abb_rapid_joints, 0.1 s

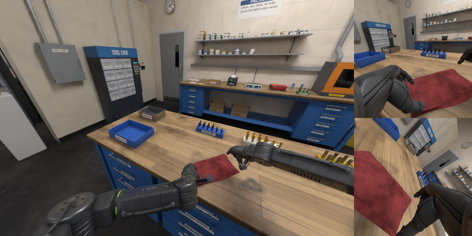R joints 54 89 -69 114 49 -41 37, 495 -428 954, 16 -16 -98, 99 9 14, 59, tips 13 -11 103, 13 86 105, 5 37 63, -8 34 55, -18 33 49. L joints 66 1 -91 98 11 -71 122, 469 -218 950, 17 -62 -77, -99 -9 -14, 29, tips 13 -11 105, 13 -68 105, 5 -36 62, -8 -34 55, -18 -33 50. Torso joints 733. Camera 142 -27 1432, 86 -23 -46, -26 -97 0
T_ROB_R: MoveAbsJ [54.4,89.2,-68.5,114.2,48.8,-40.9,36.8], vmax, fine, tool0;
T_ROB_R: g_MoveTo 59.2;
T_ROB_R: Set_thumb [12.8,-10.6,103.1];
T_ROB_R: Set_index [12.5,85.6,104.9];
T_ROB_R: Set_middle [5.1,36.9,62.7];
T_ROB_R: Set_ring [-8.0,33.8,55.1];
T_ROB_R: Set_little [-18.0,33.3,49.4];
T_ROB_L: MoveAbsJ [65.6,1.1,-90.7,98.1,10.6,-70.6,122.1], vmax, fine, tool0;
T_ROB_L: g_MoveTo 29.1;
T_ROB_L: Set_thumb [12.8,-10.5,104.6];
T_ROB_L: Set_index [12.8,-67.9,105.5];
T_ROB_L: Set_middle [5.4,-36.4,62.2];
T_ROB_L: Set_ring [-8.4,-33.9,55.5];
T_ROB_L: Set_little [-17.9,-32.6,50.1];
Set_torso [732.5];

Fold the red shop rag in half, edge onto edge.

T_ROB_R: MoveAbsJ [55.0,87.5,-68.2,111.9,57.7,-39.4,26.4], vmax, fine, tool0;
T_ROB_R: g_MoveTo 58.8;
T_ROB_R: Set_thumb [12.9,-10.6,103.1];
T_ROB_R: Set_index [12.6,89.0,103.3];
T_ROB_R: Set_middle [5.1,36.9,62.8];
T_ROB_R: Set_ring [-8.0,33.8,54.7];
T_ROB_R: Set_little [-17.8,33.3,48.7];
T_ROB_L: MoveAbsJ [66.1,3.1,-89.6,97.9,12.4,-69.2,121.1], vmax, fine, tool0;
T_ROB_L: g_MoveTo 29.4;
T_ROB_L: Set_thumb [12.9,-10.7,104.6];
T_ROB_L: Set_index [12.8,-68.1,105.5];
T_ROB_L: Set_middle [5.4,-36.7,62.1];
T_ROB_L: Set_ring [-8.5,-34.0,55.4];
T_ROB_L: Set_little [-17.2,-32.8,50.4];
